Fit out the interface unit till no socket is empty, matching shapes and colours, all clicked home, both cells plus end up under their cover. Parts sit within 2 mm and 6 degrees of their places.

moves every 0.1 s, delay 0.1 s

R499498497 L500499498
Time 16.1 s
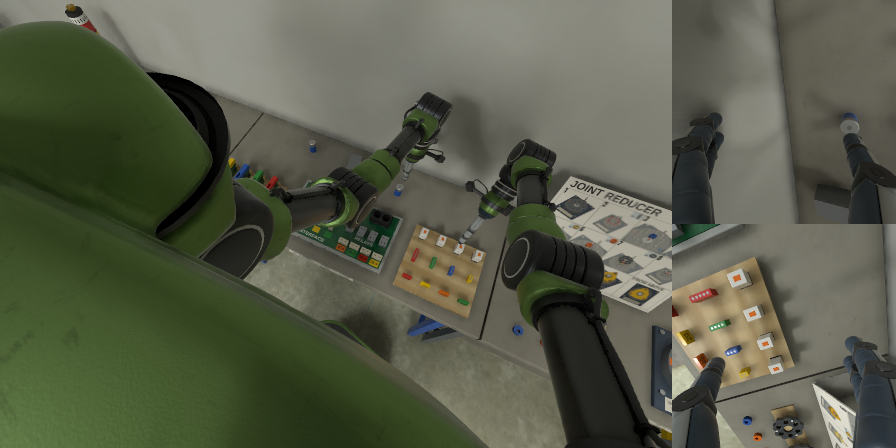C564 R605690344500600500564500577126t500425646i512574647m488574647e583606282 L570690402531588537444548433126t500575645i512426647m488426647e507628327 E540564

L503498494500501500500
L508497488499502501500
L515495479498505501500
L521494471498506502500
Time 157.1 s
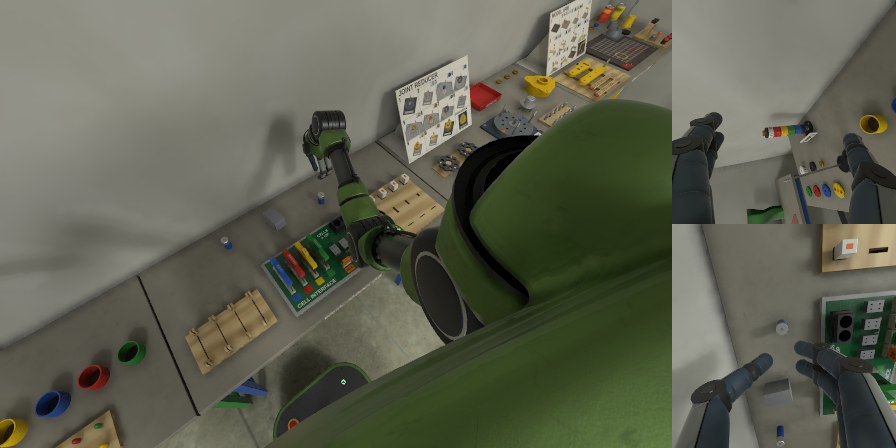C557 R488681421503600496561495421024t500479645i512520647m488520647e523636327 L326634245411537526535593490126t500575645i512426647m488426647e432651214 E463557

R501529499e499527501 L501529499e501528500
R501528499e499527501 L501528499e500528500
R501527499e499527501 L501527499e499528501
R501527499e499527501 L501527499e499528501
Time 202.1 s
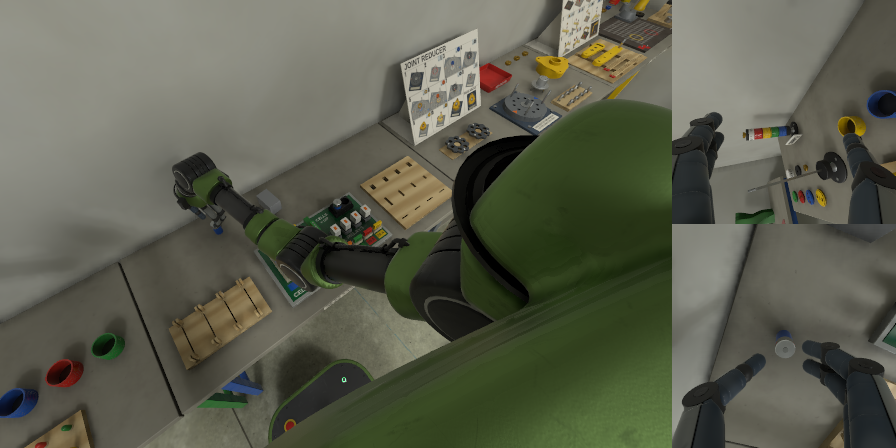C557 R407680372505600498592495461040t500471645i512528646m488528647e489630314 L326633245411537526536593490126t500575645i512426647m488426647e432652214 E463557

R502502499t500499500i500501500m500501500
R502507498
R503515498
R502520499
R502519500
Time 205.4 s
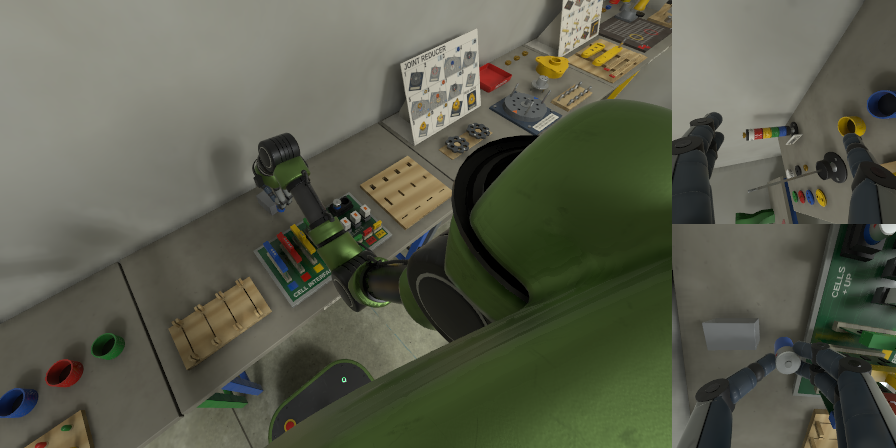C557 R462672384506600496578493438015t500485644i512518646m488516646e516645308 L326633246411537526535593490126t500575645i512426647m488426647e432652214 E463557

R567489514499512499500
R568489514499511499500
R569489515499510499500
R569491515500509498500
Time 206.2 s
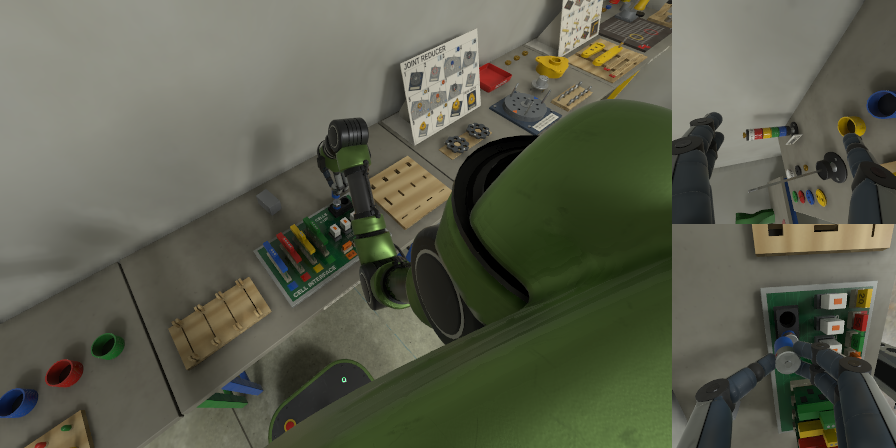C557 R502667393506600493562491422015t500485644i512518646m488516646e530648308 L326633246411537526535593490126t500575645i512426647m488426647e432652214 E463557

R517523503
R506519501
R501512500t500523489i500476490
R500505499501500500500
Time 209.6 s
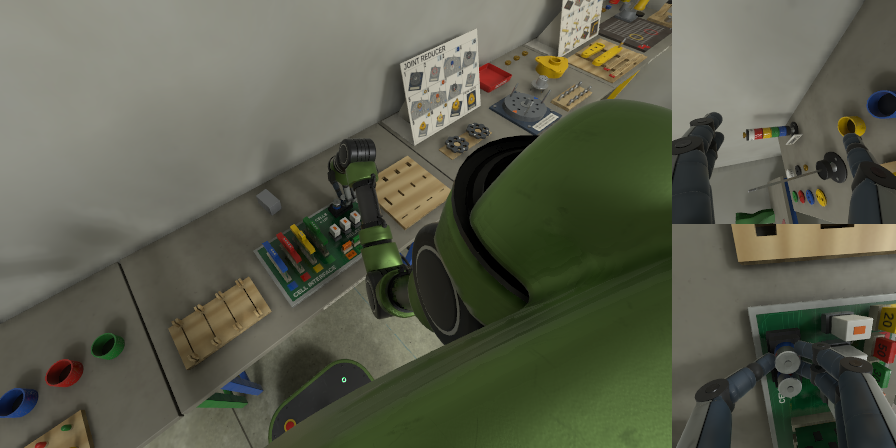C557 R509683395507600493561490421019t500483644i512520646m488517646e533650303 L326633246411537526535593490126t500575645i512426647m488426647e432652214 E463557

R501498499t500496500i500503500m500504500
R501487499t500489501i500510500m500511500
R498476499501499500500i500508500m500509500
R484470500501492501500i500505500
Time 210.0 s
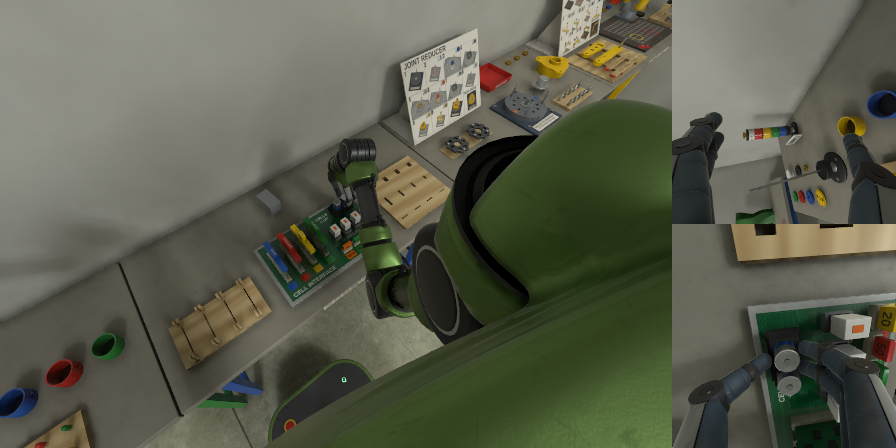C557 R509682394507599492561490421033t500475645i512526647m488525646e533650303 L326633246411537526535593490126t500575645i512426647m488426647e432652214 E463557

R468472500501482501500t500497500i500501500
R453482501500470501500t500498500m500501500
R446491501501461501500
R445499501501456501500
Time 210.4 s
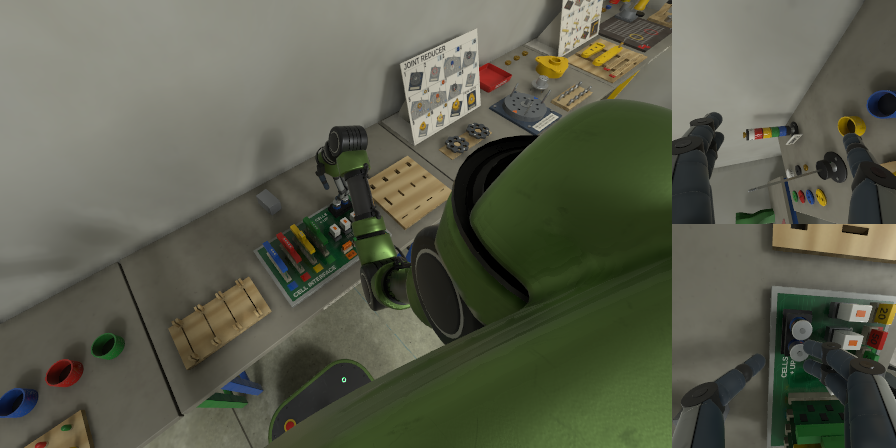C557 R498674395507600495576491435042t500470645i512529647m488528646e530648308 L326633246411537526535593490126t500575645i512426647m488426647e432652214 E463557

R447502500501454502500
R450502501500454503500
R451503500500453503500
R452503501499453503500
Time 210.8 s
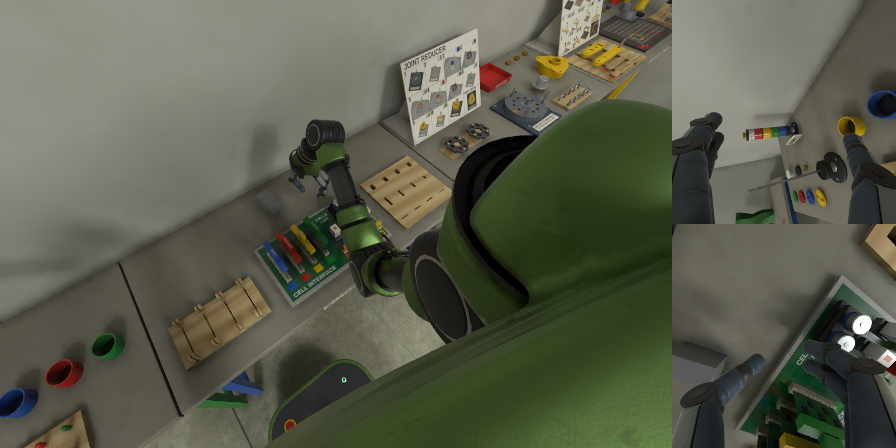C557 R481675395508600499598492481042t500470645i512529647m488528646e525644314 L326633246411537526535593490126t500575645i512426647m488426647e432652214 E463557

R452503501499453503500
R451503501499454503500
R449503501499455502500
R448507501499458502500
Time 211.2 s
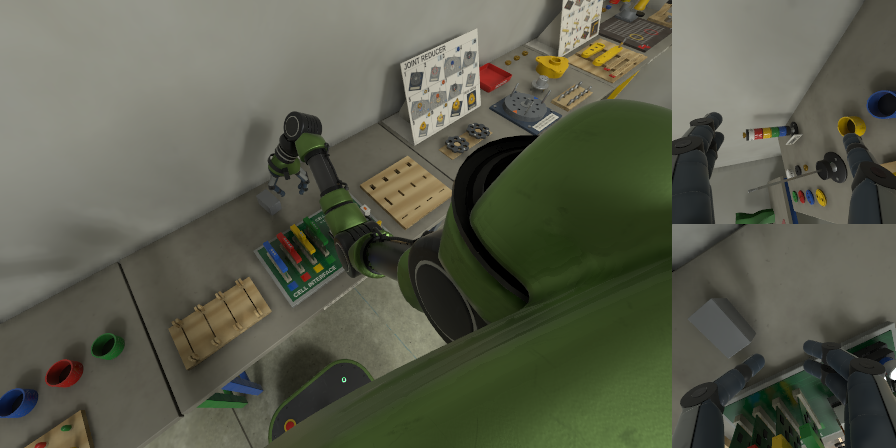C557 R465676396505600502594495532042t500470645i512529647m488529646e517638323 L326633245411537526535593490126t500575645i512426647m488426647e432652214 E463557

R450510501499462502500
R458512500499471502500
R467511499500479501500
R479508499500488501500
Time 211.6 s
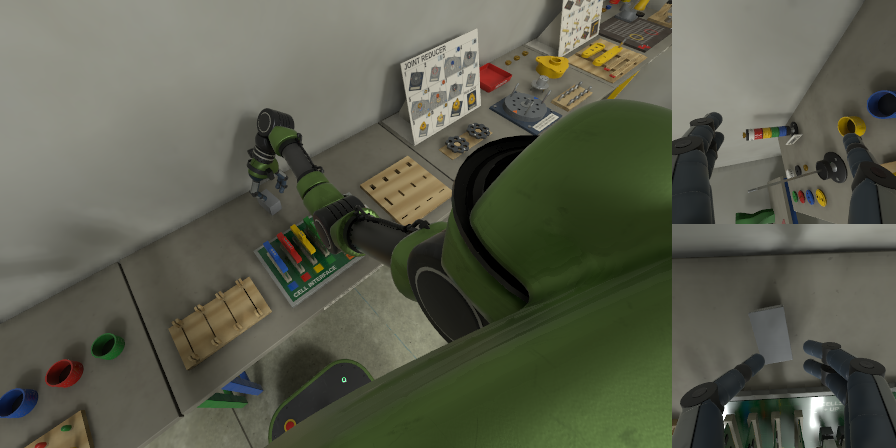C557 R450680397503600502574497567042t500470645i512529647m488529646e506627332 L326633245411537526536593490126t500575645i512426647m488426647e432652214 E463557

hold
hold
hold
hold
hold
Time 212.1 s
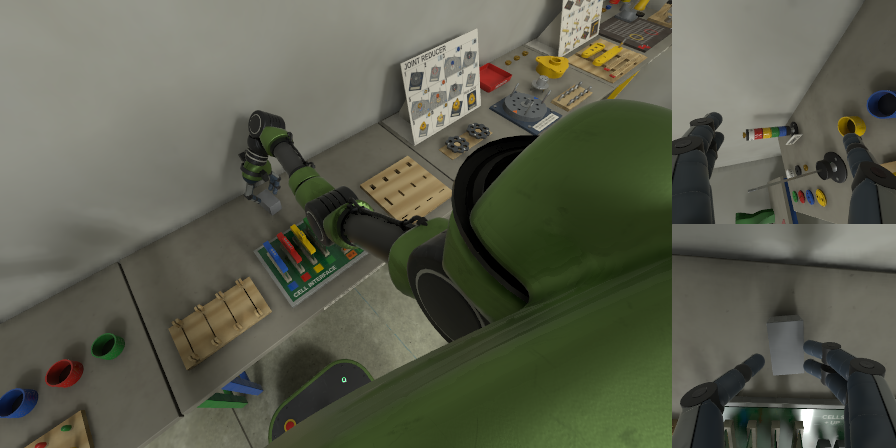C557 R446681397502600502569497573042t500470645i512529647m488529646e502623335 L326633245411537526535593490126t500575645i512426647m488426647e432652214 E463557

hold
R501493498499494500500t500492500i500508500m500508500
R502489498499487499500
R501489498497477499500m500507500
R499495500497468498500
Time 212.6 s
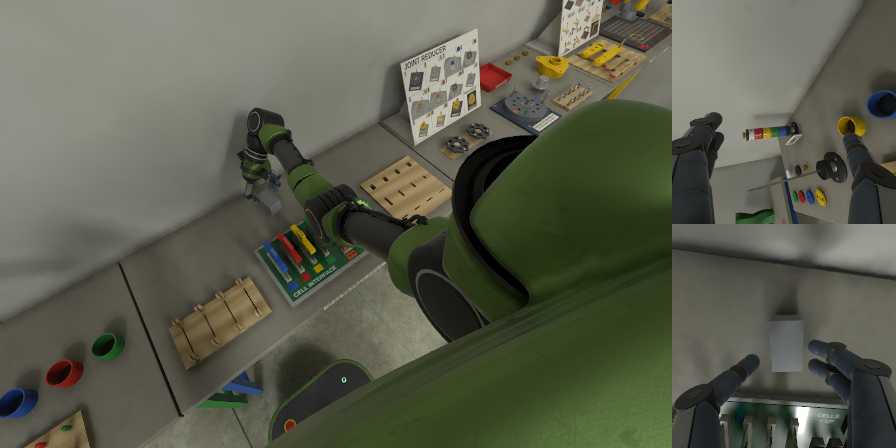C557 R446679397502600502563497578055t500464645i512535647m488535646e502622335 L326633245411537526535593490126t500575645i512426647m488426647e432652214 E463557

R495498505501462499500
R492500510505458500500
R491500513510457502500
R491500514512456503500
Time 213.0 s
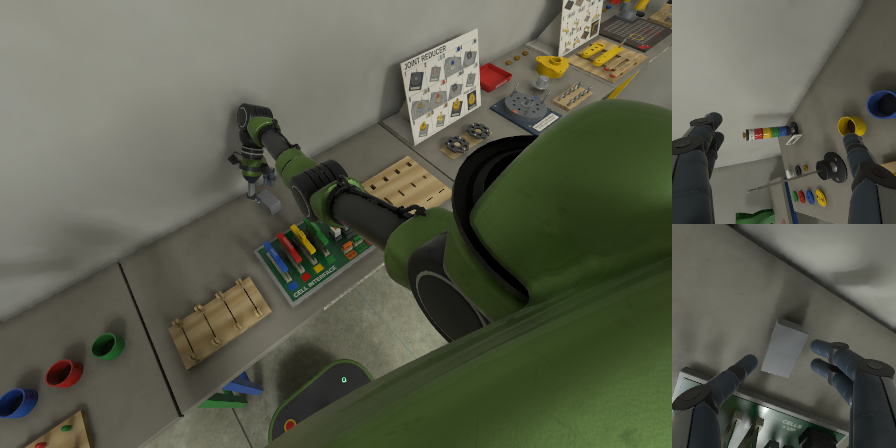C557 R444679399502600504526495596058t500462645i512537647m488537646e496611341 L326633245411537526535593490126t500575645i512426647m488426647e432652214 E463557

R492500512513456503500
R493499511512456503500
R494500508510455501500
R497500506508455500500
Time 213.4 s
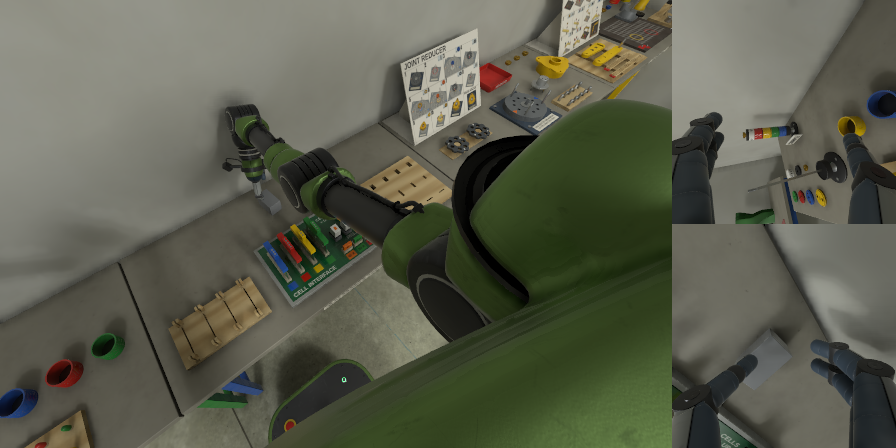C557 R441680404493598517478482596058t500462645i512537647m488537646e491604343 L326633245411537526535593490126t500575645i512426647m488426647e432652214 E463557

R499500503505455499500
R502500499503455497500
R504499496501455495500
R507499493499455493500
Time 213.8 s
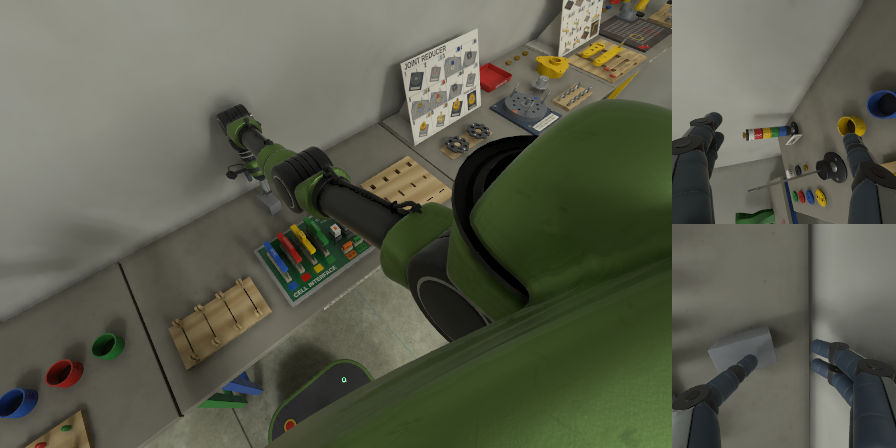C557 R440680405486597517435478572058t500462645i512537647m488537646e488603341 L326633245411537526535593490126t500575645i512426647m488426647e432652214 E463557

R510499490496455492500
R511499487494455490500
R513499485493456488500
R514498483493457488500
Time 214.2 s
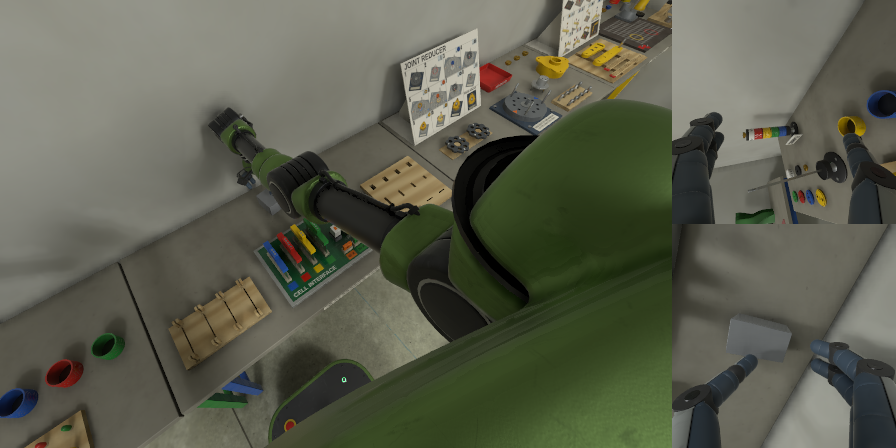C557 R442680402488599506406487532058t500462645i512537647m488537646e486604339 L326633245411537526535593490126t500575645i512426647m488426647e432652214 E463557

R514499483494457489500
R512500485496456492500
R507500492499455497500
R503501497501456501500
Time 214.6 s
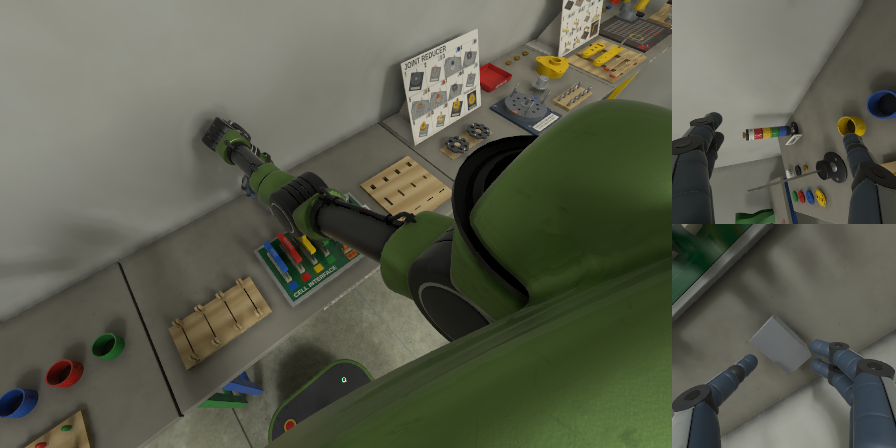C557 R446680397499600497401498484058t500462645i512537647m488537646e487611334 L326633245411537526536593490126t500575645i512426647m488426647e432652214 E463557

R501501500502458503500
R501501501502463503500
R501501500501469502500
R502501500501476500500
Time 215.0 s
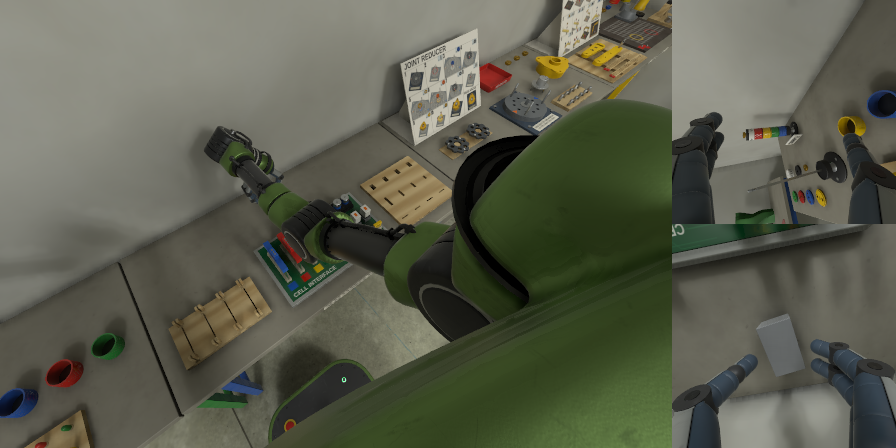C557 R446681397498600497418497442058t500462645i512537647m488537646e492623326 L326633245411537526536593490126t500575645i512426647m488426647e432652214 E463557

R502501499501484500500
hold
hold
hold
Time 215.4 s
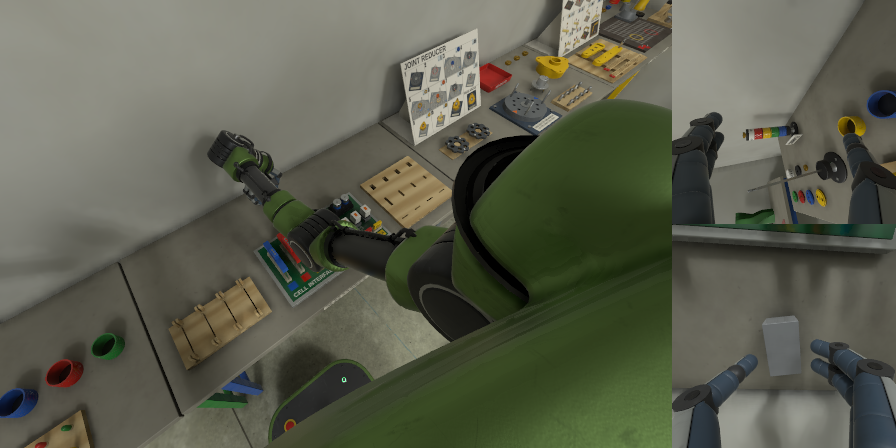C557 R446681397498600498430497429058t500462645i512537647m488537646e494628323 L326633245411537526536593490126t500575645i512426647m488426647e432652214 E463557

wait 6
R501503500
R501507500
R501514500
R501519500
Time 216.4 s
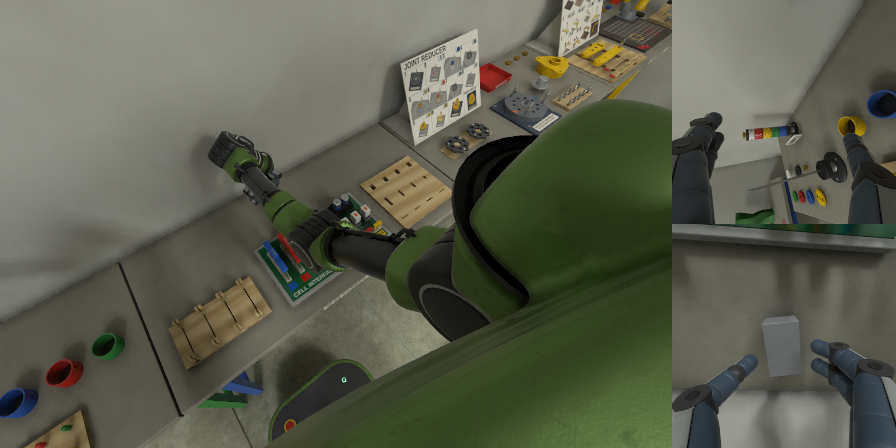C557 R446682397498600498430497429058t500462645i512537647m488537646e494628323 L326633245411537526535593490126t500575645i512426647m488426647e432652214 E463557

R501518499
R501513499
R501507499
hold
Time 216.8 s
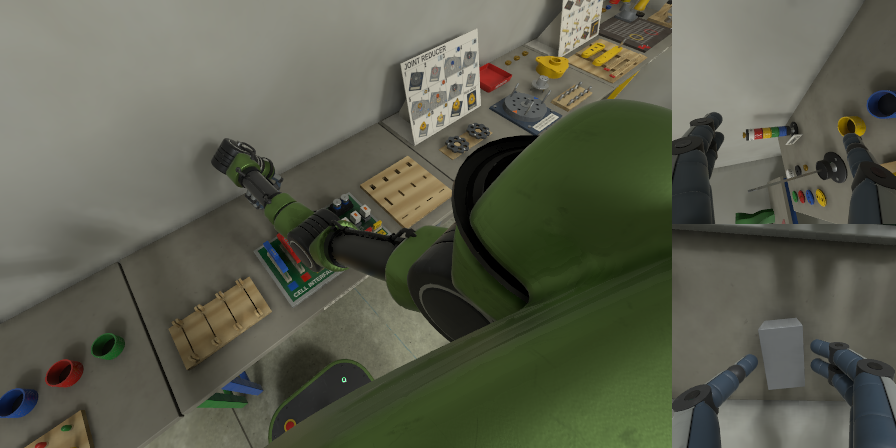C557 R446688397498600498430497429058t500462645i512537647m488537646e494628323 L326633245411537526536593490126t500575645i512426647m488426647e432652214 E463557

hold
hold
hold
R501499500t500508500i500492500m500492500
Rt500512500i500488500m500488500
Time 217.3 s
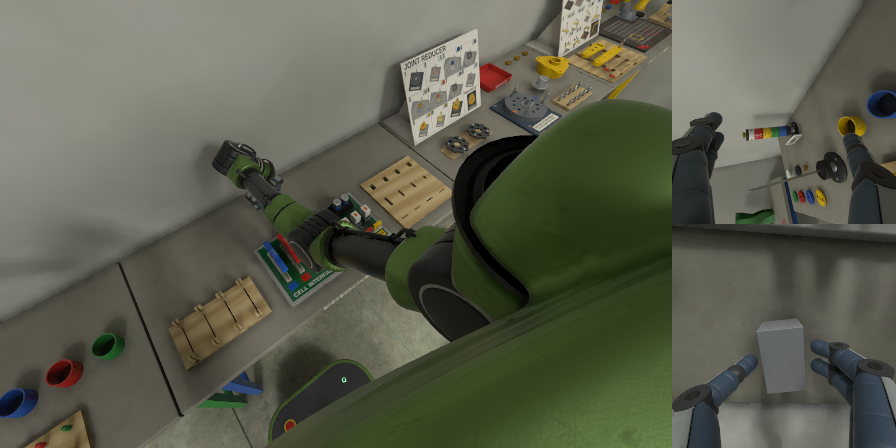C557 R446689397498600498430497429057t500463645i512537647m488537646e494628323 L326633245411537526535593490126t500575645i512426647m488426647e432652214 E463557

Rt500512500i500488500m500488500
Rt500503499i500497499m500497499
Rt500512496i500491497m500491497
Rt500523491i500483494m500483494
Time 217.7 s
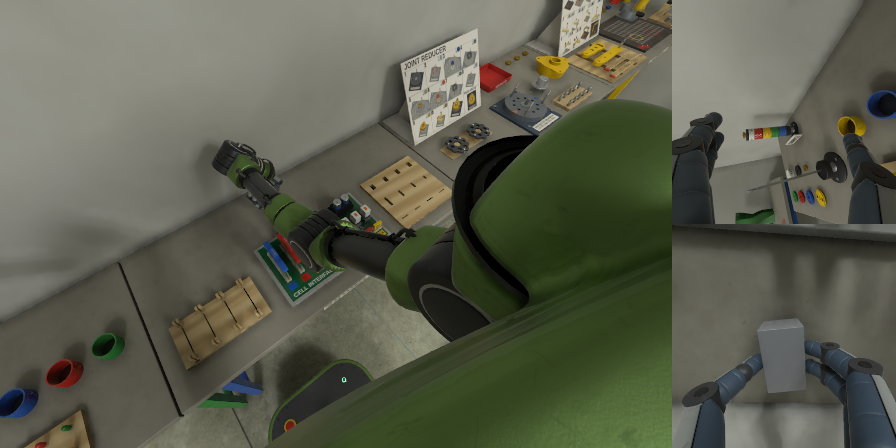C557 R446689397498600498430497429040t500471645i512528647m488528646e494627323 L326633245411537526535593490126t500575645i512426647m488426647e432652214 E463557

Rt500529488i500478493m500478493
R502497500500501500500t500527489
R503489499500502500500t500527489i500477493m500477493
R508479499500506500500t500527490
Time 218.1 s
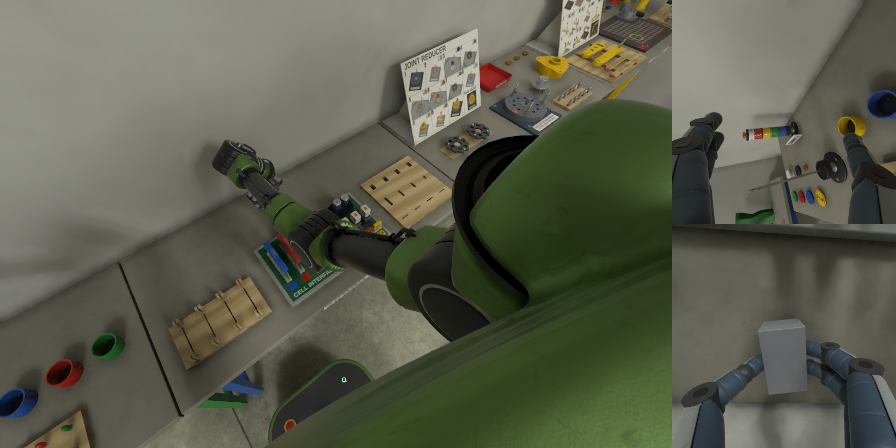C557 R446688397498600498430497429037t500474644i512527646m488527646e494627323 L326633245411537526535593490126t500575645i512426647m488426647e432652214 E463557

R521473497500515499500
R536471495499525499500
R547475495499533502500
R548480498501538507500
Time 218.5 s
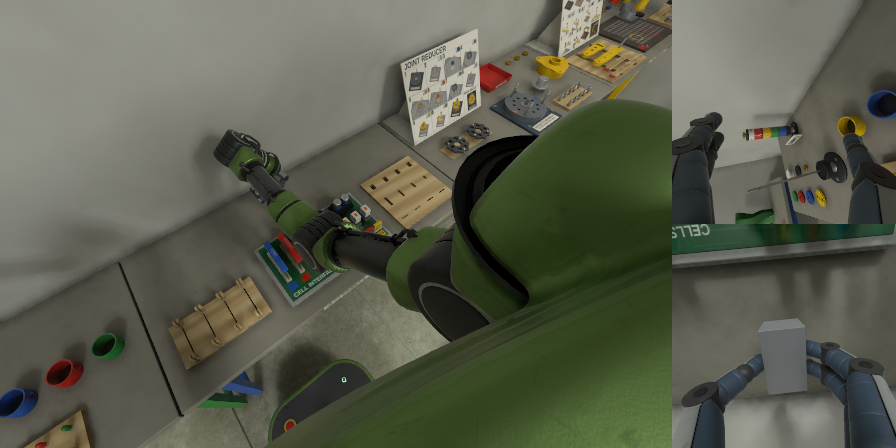C557 R453680397498600498418497442037t500474644i512527646m488527646e496629323 L326633245411537526536593490126t500575645i512426647m488426647e432652214 E463557

R536486505505538515500
R522492512509537521500
R509495515511537524500
R503497515511537525500
